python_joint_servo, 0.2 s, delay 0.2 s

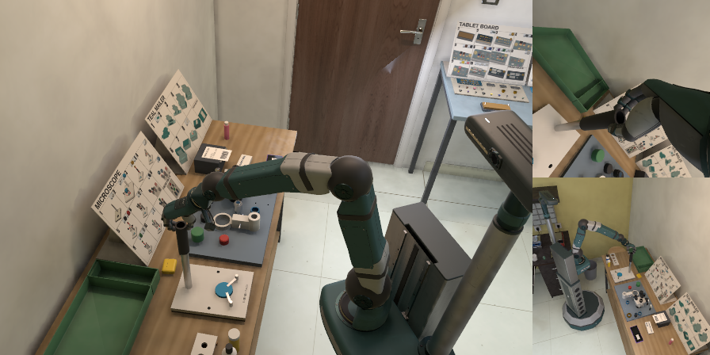R joints 42 11 110 19 -23, 469 -364 317, -9 -24 -97, 92 -39 1, 25, tips 15 27 124, 24 67 125, 6 67 125. Torso joints 660. Base. Camera 571 571 1321, -27 -70 -66, -94 33 4
arm.servo_j([0.727, 0.190, 1.915, 0.336, -0.408])
arm.gripper.move(0.025)
arm.move_thumb(0.015, 0.027, 0.124)
arm.move_index(0.024, 0.067, 0.125)
arm.move_middle(0.006, 0.067, 0.125)
torso.move(0.660)
base.move(0.000, 0.000, 0.000)

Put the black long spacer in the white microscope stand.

arm.servo_j([0.724, 0.315, 2.020, 0.093, -0.454])
arm.gripper.move(0.011)
arm.move_thumb(0.017, 0.055, 0.114)
arm.move_index(0.022, 0.053, 0.121)
arm.move_middle(0.006, 0.053, 0.120)
